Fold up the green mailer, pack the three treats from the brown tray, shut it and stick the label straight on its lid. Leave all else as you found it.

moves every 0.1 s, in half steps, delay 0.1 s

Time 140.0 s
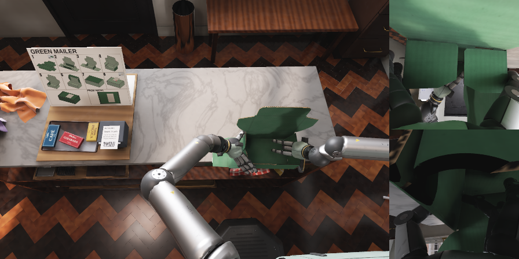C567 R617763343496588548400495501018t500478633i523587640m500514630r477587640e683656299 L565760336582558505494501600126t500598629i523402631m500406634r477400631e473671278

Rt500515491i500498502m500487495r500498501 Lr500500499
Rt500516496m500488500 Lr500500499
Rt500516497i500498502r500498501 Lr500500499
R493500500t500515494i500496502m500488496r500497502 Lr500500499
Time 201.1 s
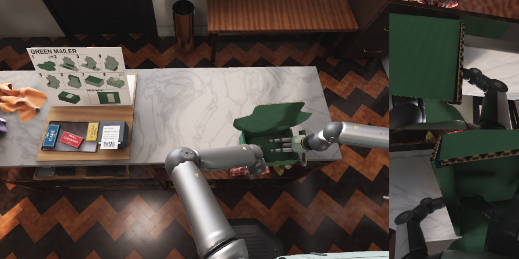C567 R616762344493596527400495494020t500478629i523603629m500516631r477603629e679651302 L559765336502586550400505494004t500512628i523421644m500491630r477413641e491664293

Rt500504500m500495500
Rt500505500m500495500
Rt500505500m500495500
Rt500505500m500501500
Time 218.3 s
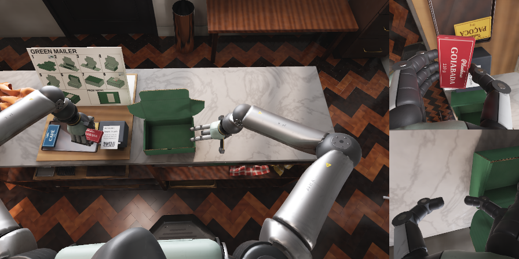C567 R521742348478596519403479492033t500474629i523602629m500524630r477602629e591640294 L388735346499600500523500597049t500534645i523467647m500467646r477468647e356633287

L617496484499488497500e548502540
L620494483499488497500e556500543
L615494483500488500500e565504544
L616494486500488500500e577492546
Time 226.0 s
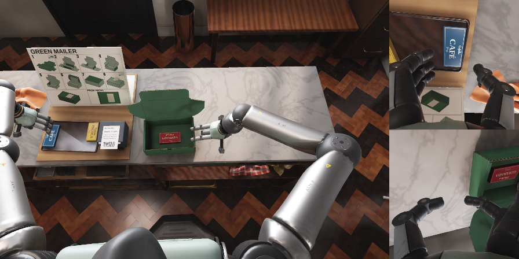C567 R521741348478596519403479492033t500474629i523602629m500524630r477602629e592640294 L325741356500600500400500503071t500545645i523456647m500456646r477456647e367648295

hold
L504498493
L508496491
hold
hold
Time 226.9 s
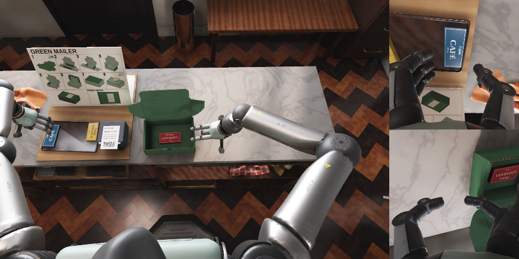C567 R521741348478596519403479492033t500474629i523602629m500524630r477602629e592641294 L325741356500600500400500503071t500545645i523456647m500456646r477456647e366648294

L506566494500500507500
L505562496
L507548497501500503500
L505532496
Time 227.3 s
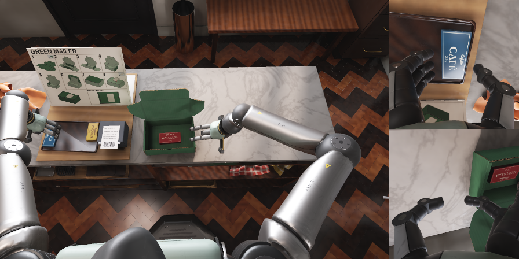C567 R521741349478596519403479492033t500474629i523602629m500524630r477602629e592641294 L326757356496600500400496503071t500545645i523456647m500456646r477456647e372659295

L503524495
L503520495
L503512495
hold
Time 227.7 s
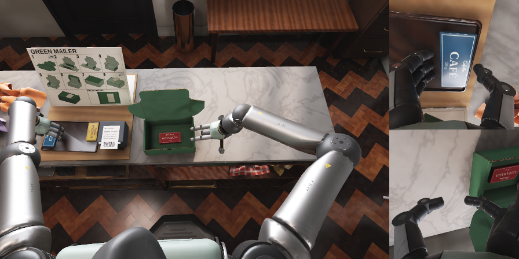C567 R521741348478596519403479491033t500474629i523602629m500524630r477602629e592641294 L326762356496600500400496503071t500545645i523456647m500456646r477456647e374664295

hold
Lt500498500i500502500m500502500r500502500
L503496495t500495500i500505500m500505500r500505500
Lt500491500i500509500m500509500r500509500
Lt500489500i500511500m500511500r500511500
Lt500488500i500512500m500512500r500512500
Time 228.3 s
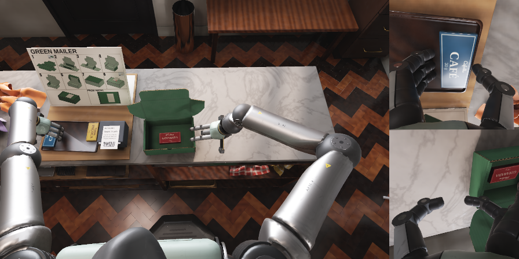C567 R521741348478596519403479492033t500474629i523602629m500524630r477602629e592641294 L326762356496600500400496503064t500542645i523460647m500460646r477460647e374664295

Lt500492500i500507500m500507500r500507500
Lt500496500i500501500m500501500r500501500
Lt500491498i500502499m500501499r500502499
Lt500486497i500504499m500504499r500504499
Li500505499r500505499
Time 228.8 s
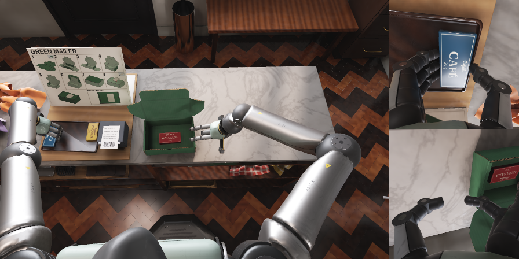C567 R521741348478596519403479491033t500474629i523602629m500524630r477602629e592641294 L326762356496600500400496503053t500537645i523466647m500466647r477466647e374664295

Lt500486497i500508499m500508499r500508499
hold
L503494495
L502476497
L502454497
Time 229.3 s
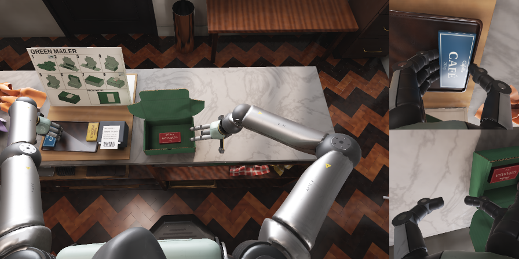C567 R521741348478596519403479492033t500474629i523602629m500524630r477602629e592641294 L326761356496600500400496503051t500535645i523467647m500467646r477467647e374664295

L502430497
L502414492
L504404493
L504408493
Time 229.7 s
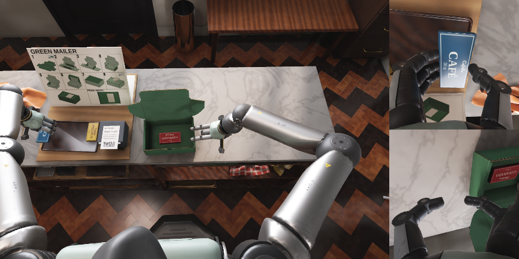C567 R521741349478596519403479492033t500474629i523602629m500524630r477602629e592641294 L326746357496600501400495503051t500535645i523467647m500467646r477467647e368653295

L505444491
L506480494
hold
hold
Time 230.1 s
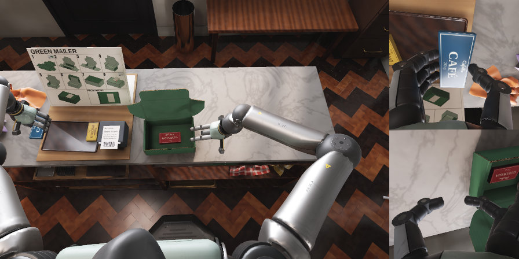C567 R521741348478596519403479492033t500474629i523602629m500524630r477602629e592641294 L326736357496600501400496503050t500535645i523467647m500467646r477467647e363643292

L532500486498508499500
L561496480500518500500e450488463
L572492480502522501500e454490456
L585494479500524500500
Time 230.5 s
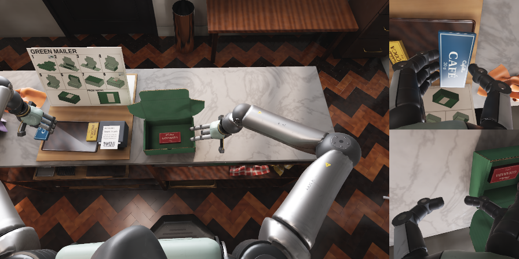C567 R521741349478596519403479492033t500474629i523602629m500524630r477602629e592640294 L334736355495600501401495511050t500535645i523467647m500467646r477467647e357642288

L598498477500528500500
L605494481500530500500e489488487
L603496480498528499500e501488503
L603496480499528497500e505490508
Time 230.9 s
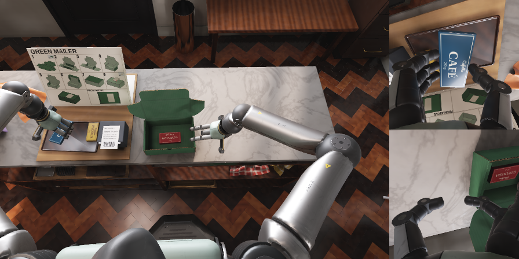C567 R521741348478596519403479492033t500474629i523602629m500524630r477602629e592641294 L355735351495600502405495532050t500535645i523467647m500467646r477467647e350639281

Re494500506 L603498480501528498500e510494511
L605496481500530500500e517484522
L603496480498530499500e526486527
L606496482498530499500e526494530
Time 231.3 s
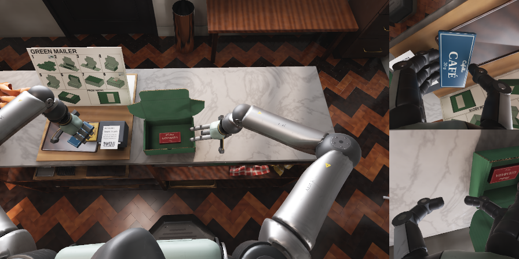C567 R521741348478596519403479491033t500474629i523602629m500524630r477602629e592640294 L378735347496600503415495552050t500535645i523467647m500467646r477467647e352636282

L606498482500530500500e530500532
L608498483500532500500e538498537
L610500484499532497500e548502540
L606500487498532499500e551504543
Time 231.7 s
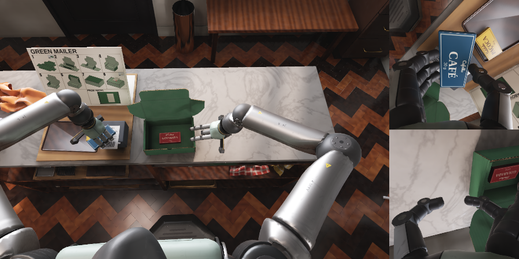C567 R521741348478596519403479492033t500474629i523602629m500524630r477602629e592640294 L401735343496600503429495571050t500535645i523467647m500467646r477467647e358635289

L606498487500532500500e554504542
L609498486500532500500e565498544
L607498492500530500500t500490498i500507499m500507499r500507499
L607500504500530500500t500492499i500506499m500506500r500506499
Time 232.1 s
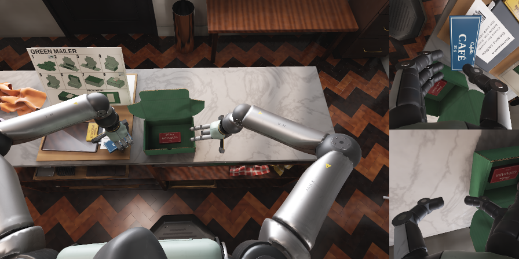C567 R521741348478596519403479491033t500474629i523602629m500524630r477602629e592641294 L425735341497600504448495586033t500524642i523473646m500473645r477473646e370635298

L600500516499528497500t500505503i500500501m500500501r500500501e584502539
L593500523499528497500e589482535
L591498524500528500500e594480530
L587498522502528501500
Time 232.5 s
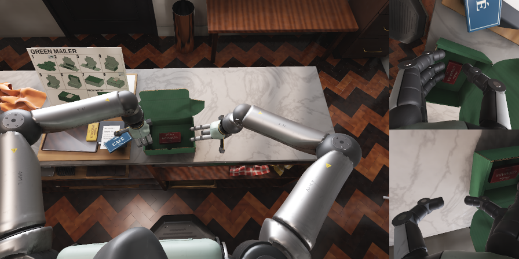C567 R521741349478596519403479492033t500474629i523602629m500524630r477602629e592641294 L447736345498600503468496595032t500525644i523475646m500475646r477475646e389633306

L589500523501530498500
L589500523501528498500
L579508520500524500500
L547540514500516500500
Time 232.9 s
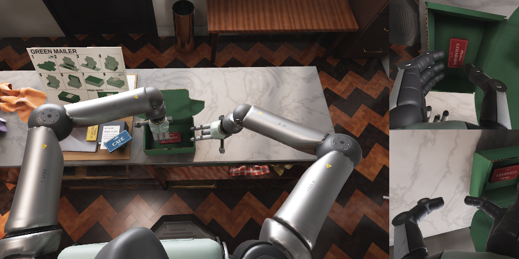C567 R522741348478596519403479492033t500474629i523602629m500524630r477602629e592641294 L467736351499600504489496599035t500527645i523474647m500474646r477474647e408633310

L511574509
L493586508503500499500
L493578508
L498554503
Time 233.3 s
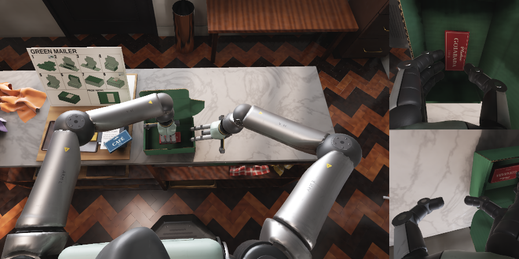C567 R521741348478596519403479492033t500474629i523602629m500524630r477602629e592641294 L470752353499600504494496600035t500527645i523474647m500474646r477474647e418643311

L500530500
L499524497
L499522497t500502500i500498500m500498500r500498500
Lt500506500i500495500m500495500r500495500
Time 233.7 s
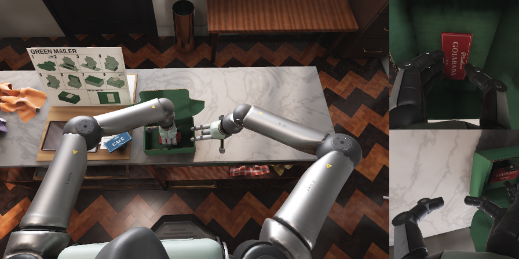C567 R522741348478596519403479492033t500474629i523602629m500524630r477602629e592641294 L471760354499600504494496600035t500527645i523474647m500474646r477474647e421649310

Lt500509500i500491500m500491500r500491500
Lt500511500i500489500m500489500r500489500
L499498497t500512500i500488500m500488500r500488500
Lt500511500i500490500m500490500r500490500
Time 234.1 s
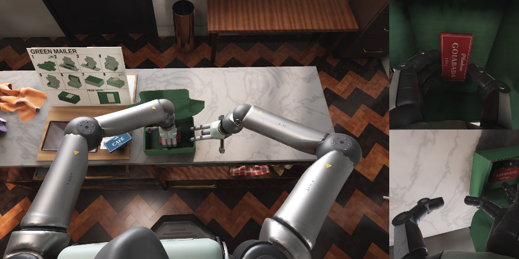C567 R521741348478596519403479492033t500474629i523602629m500524630r477602629e592641294 L471761354499600504494496600052t500536645i523465647m500465646r477465647e422650310

hold
hold
hold
hold
L498492496
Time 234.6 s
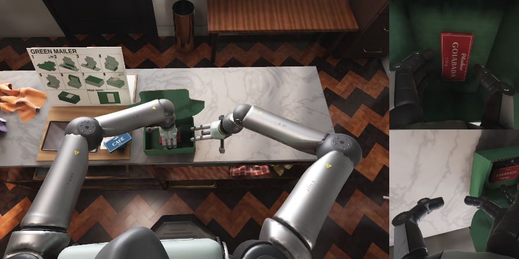C567 R522741348478596519403479492033t500474629i523602629m500524630r477602629e592641294 L471761354499600504494496600069t500544645i523458647m500457646r477457647e422650310

L496464495
L496436495
L497424493
L498424492
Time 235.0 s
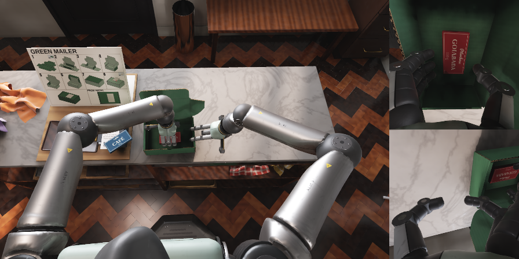C567 R522741348478596519403479491033t500474629i523602629m500524630r477602629e592641294 L471751354499600505494495600069t500545645i523457647m500457646r477457647e419646310

L500424493
L501434494
L501460494
hold
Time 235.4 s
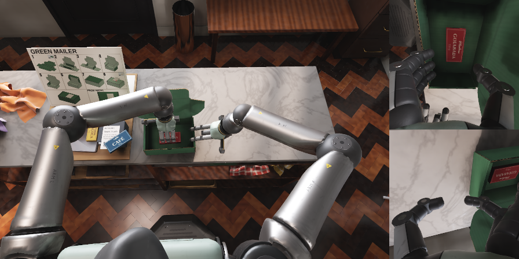C567 R522741348478596519403479491033t500474629i523602629m500524630r477602629e592641294 L471737353499600505494495600069t500545645i523457647m500457646r477457647e416636311

hold
hold
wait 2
L496498500
L493500500
